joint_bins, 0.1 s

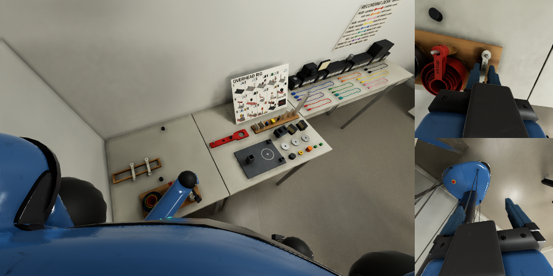R joints -1 -55 144 0 -89 1, 123 -215 174, 0 0 -100, 0 -100 0, 94. L joints -22 -21 109 -13 -80 58, 332 168 65, 21 15 -97, 58 -82 0, 21. Torso joints 835. Base. Head 12 58. Camera 98 14 927, 52 11 -85, 21 -98 0

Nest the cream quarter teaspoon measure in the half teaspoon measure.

128 128 128 128 128 128 255 130 127 135 129 122 124 81 128 128 128 128 128 128
